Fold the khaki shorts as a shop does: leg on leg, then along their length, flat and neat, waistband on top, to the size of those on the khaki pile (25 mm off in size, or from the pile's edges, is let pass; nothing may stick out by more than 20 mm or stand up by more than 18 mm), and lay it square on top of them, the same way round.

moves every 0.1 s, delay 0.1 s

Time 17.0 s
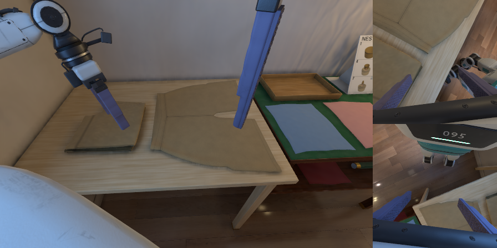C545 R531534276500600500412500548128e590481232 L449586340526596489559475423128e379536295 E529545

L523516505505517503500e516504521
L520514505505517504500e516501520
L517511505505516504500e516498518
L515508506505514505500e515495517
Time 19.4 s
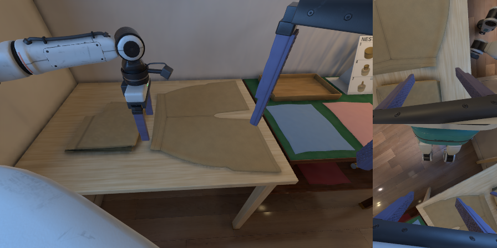C545 R539541283500600500419500558114e593485233 L466600348500600500504500400112e399532315 E529545

R518519519501508500500 L500507502
R517520519501509500494 L500507502500500500494
R517522518500509500500 L500507502
R517522518500509500495 L500507503500500499494
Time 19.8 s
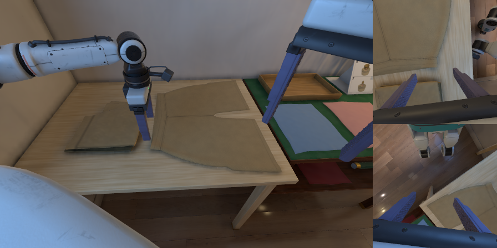C545 R547549292500600500427500568103e596489235 L467603349500600500504500400099e400533316 E529545

R517523518500509499500 L501508502
R516524518500509499494 L501508502500500500493
R515524517501509500500e502509506 L501507502
R515524516501509500495e502508505 L500507502500500500494e501498501
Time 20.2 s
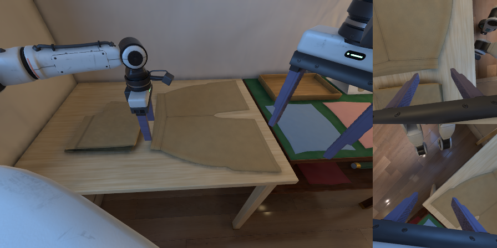C545 R554560300500600499437501578092e597494239 L467606350500600500504500400086e400534316 E529545

R514525516501509500500 L500508501
R513526516500509500494 L501508501500500500493
R513526515500509500500 L500509501
R512527514500509500494 L500508501500500500494
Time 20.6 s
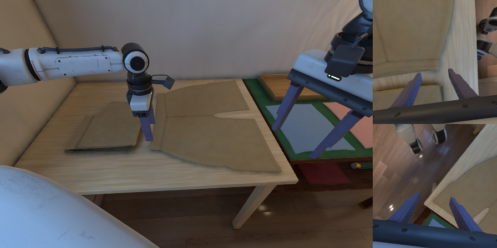C545 R560571307500600499449500586081e598499242 L467610351500600500504500400073e401534316 E529545

R511527514501509499500 L500508501
R510528514501508499493 L500508501500500500495
R510529514501508500500 L500509501
R511530513500509500493 L501509501500500500495
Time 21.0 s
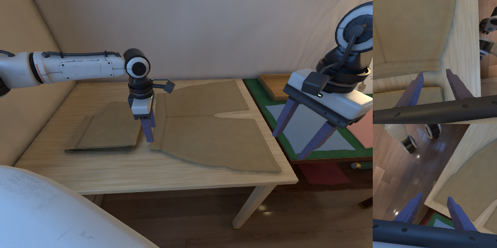C545 R565583313500600500460500592068e598506246 L467614351500600500504500400062e401535317 E529545

R510531512500509500500e497514509 L501508501
R509532512501508500494e496514510 L500509501500500500494
R509534512501508500500 L500509501
R508534512500509500493 L501509500500500500495
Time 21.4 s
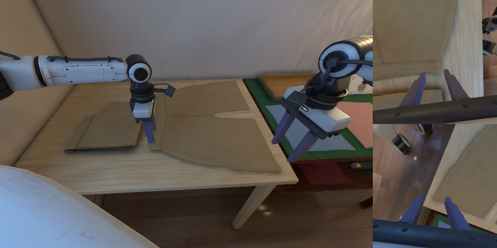C545 R570597318500600500473500596055e597512250 L467618351500600499504499400051e402537317 E529545

R508534511500509500500 L501509500
R507534510501508500495 L500509501500500499496
R506532509501507500500 L500509500
R505529508501506499497 L500508500500500500497
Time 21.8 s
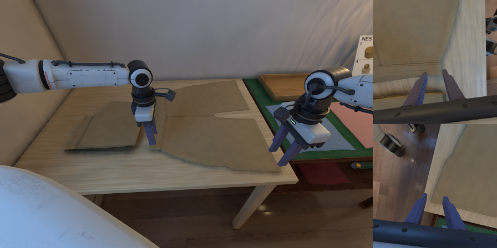C545 R573613323499600499486500599043e595522254 L468622352501600499504499400042e403538317 E529545

R504525507501506499500 L501507500
R504521506500505500500 L500506500
R503515504500503500500 L499504500
R501510502501502500500 L500502500
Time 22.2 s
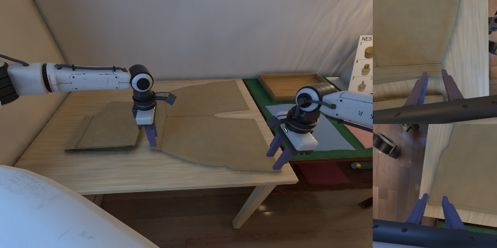C545 R575623326500600499494501600040e593530257 L468624352500600499504499400039e403539318 E529545

R500505501 L500501500
R500502500500501500497
R500500500500500500497
hold
